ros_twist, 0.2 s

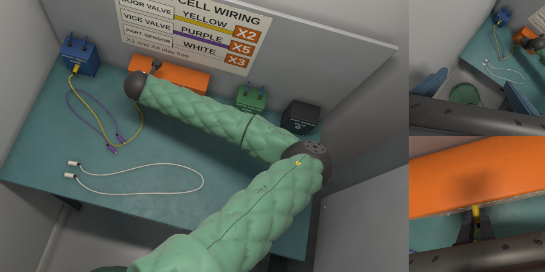R 646 -568 69, 32 -31 -90, -69 -73 0, 13. L 466 -29 528, 36 -24 -90, -36 -93 11, 110. Camera 132 -349 1106, 25 -27 -93, -49 -87 12

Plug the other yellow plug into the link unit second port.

right_twist: {linear: {x: 0.001, y: -0.002, z: 0.001}, angular: {x: -0.03, y: -0.02, z: 0.04}}
right_gripper: {position: 0.030}
left_twist: {linear: {x: -0.002, y: 0.001, z: 0.001}, angular: {x: 0.00, y: 0.00, z: 0.00}}
left_gripper: {position: 0.110}
